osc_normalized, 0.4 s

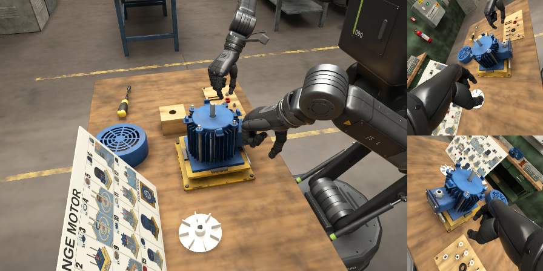R 481 -76 168, -6 11 -99, 86 51 1, 15, tips 15 26 124, 15 68 125, 6 44 74, -10 40 66, -21 39 60. L 494 282 244, 0 0 -100, -57 82 0, 22, tips 15 -21 124, 15 -72 125, 6 -44 74, -10 -40 66, -21 -39 59. Base. Camera 720 756 702, -15 -76 -64, -98 20 -1

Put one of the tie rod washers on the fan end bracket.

[-0.061, -0.195, -0.269, -0.102, -0.097, 0.788, 0.75, 0.000, 0.000, 0.000, 0.001, -0.007, 0.005, 0.000, 0.000, 0.000, -0.006, 0.000, -0.002, 0.000, 0.000, 0.000, 0.000, 0.000, 0.000, 0.000, 0.000, 0.000, 0.54, 0.000, 0.000, 0.000, 0.000, 0.000, 0.000, 0.000, 0.000, 0.000, 0.000, 0.000, 0.000, 0.000, 0.000, 0.000, 0.000, 0.000, 0.000]
